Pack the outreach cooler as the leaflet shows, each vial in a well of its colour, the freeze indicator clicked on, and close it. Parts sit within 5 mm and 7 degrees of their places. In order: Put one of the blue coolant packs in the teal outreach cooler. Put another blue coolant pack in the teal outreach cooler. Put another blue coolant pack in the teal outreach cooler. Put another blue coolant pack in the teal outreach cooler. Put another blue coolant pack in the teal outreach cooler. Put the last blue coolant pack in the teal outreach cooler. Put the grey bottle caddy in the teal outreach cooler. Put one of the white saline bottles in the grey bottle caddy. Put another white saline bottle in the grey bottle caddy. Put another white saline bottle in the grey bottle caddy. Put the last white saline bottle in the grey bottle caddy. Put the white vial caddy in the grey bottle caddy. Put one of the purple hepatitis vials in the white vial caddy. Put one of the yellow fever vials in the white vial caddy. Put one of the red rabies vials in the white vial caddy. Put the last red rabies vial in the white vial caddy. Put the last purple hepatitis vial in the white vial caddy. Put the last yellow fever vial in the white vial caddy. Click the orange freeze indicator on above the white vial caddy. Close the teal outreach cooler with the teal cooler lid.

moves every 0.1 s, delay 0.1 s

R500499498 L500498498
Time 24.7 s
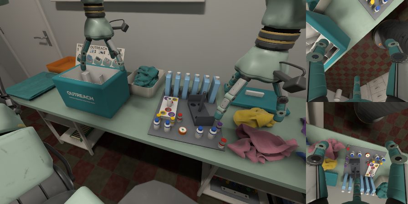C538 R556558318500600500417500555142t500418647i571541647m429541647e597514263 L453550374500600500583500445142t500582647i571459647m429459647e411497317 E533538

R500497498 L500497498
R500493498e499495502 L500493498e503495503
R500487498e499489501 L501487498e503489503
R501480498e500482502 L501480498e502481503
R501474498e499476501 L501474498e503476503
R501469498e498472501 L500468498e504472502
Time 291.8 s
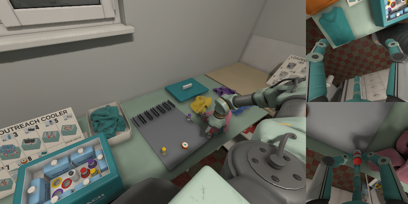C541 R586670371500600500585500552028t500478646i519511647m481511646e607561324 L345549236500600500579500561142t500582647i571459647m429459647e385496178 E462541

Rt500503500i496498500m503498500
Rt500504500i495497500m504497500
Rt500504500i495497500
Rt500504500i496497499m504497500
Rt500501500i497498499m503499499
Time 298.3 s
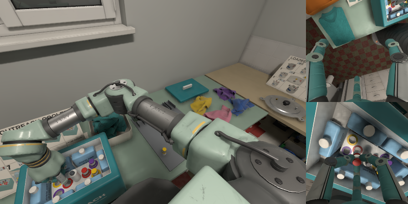C541 R410637298493600500587506550015t500485645i513508646m486508646e475568332 L346550236500600500579500561142t500582647i571459647m429459647e387496178 E462541

hold
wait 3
R502499500
R503499501
hold
hold
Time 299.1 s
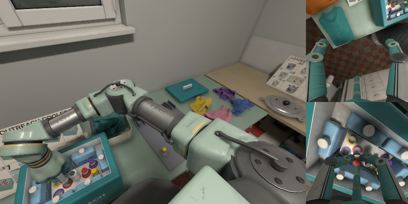C541 R410637298493600500587506550015t500485645i513508646m486508646e475568332 L346550236500600500579500561142t500582647i571459647m429459647e387496178 E462541

Ri486492492m515493492
hold
hold
R501505500500500499500
R501511500500500498500
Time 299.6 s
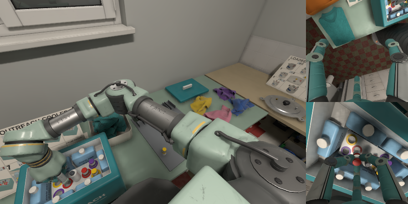C541 R411637298493600500587506550015t500485645i513507646m486508645e475568332 L346550236500600500579500561142t500582647i571459647m429459647e386496178 E462541

R501514500
R501512500
R501511499
R501511499
R502512499
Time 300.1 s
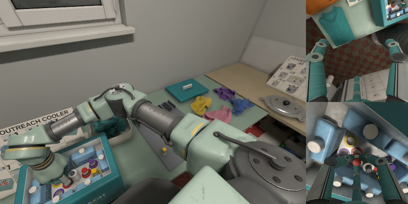C541 R410643298495600500587504550015t500485645i513507646m486508645e475571331 L346550236500600500579500561142t500582647i571459647m429459647e387496178 E462541

R502511500
R502507500
hold
hold
hold
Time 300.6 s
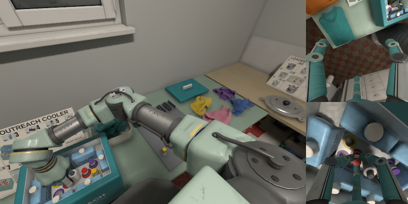C541 R410647298495600500587504550015t500485645i513507646m486508645e475573330 L346550236500600500579500561142t500582647i571459647m429459647e387496178 E462541

Rt500507497i488495494m512495494
Rt500502499i496498498m504498498
Rt500499500i501500500m499500500
Rt500498500i502501500m498501500
Rt500497500i502502500m497502500
Rt500497500i503502500m497502500
Ri502501500
Rt500498500i503502500
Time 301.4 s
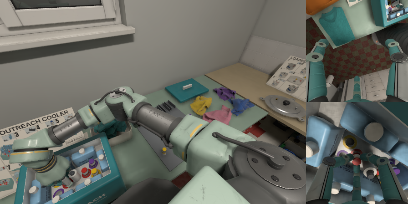C541 R410647298495600500587504550022t500481645i516509646m483509646e475573330 L346550236500600500579500561142t500582647i571459647m429459647e387496178 E462541

Rt500497501m498501501
R501496500i502502501m498501501
R501493500
R501487499m499501500
R502481499t500499500i501500500
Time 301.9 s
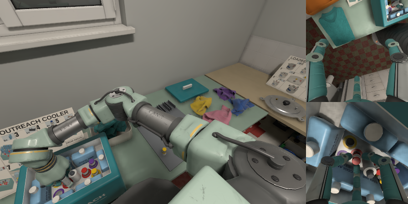C541 R410646298495600500587504550029t500477646i519511647m480511647e475573330 L346550236500600500579500561142t500582647i571459647m429459647e386496178 E462541

R502475500
R502469500
R502460500
R504453501
R510454506
